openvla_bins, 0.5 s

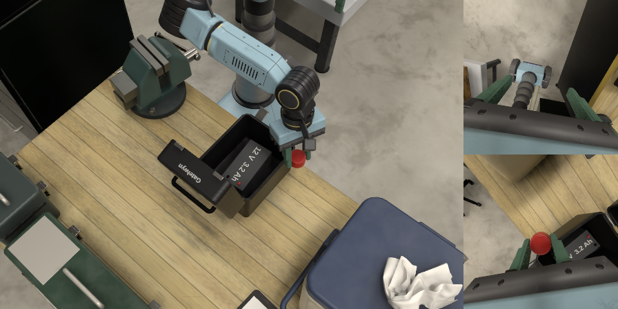R 150 7 1093, 10 66 75, -91 37 -20, 39. L 312 -412 1233, 1 48 88, -65 67 -36, 110. Camera 1123, -1 -48 -88

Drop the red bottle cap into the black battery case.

95 109 148 129 105 86 81 128 128 128 128 128 128 255
